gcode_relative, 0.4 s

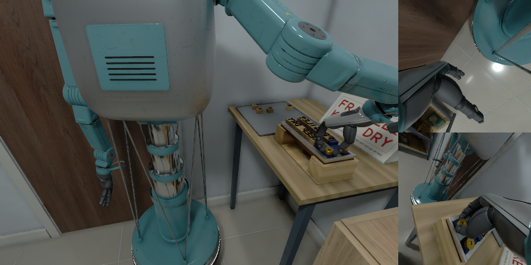R -134 -532 902, 0 1 -100, 65 76 0, 17, tips 16 32 124, 21 62 125, 4 64 125. L -74 279 542, -82 -3 -57, -54 -29 79, 96, tips 15 12 123, 21 -106 124, 4 -106 125. Base. Camera -648 -204 1268, 85 8 -52, 8 -100 -3

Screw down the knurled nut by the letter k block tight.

T1 G91 G1 X0.4 Y1.5 Z-0.9 A-0.1 B0.1 C-28.7 S2.1
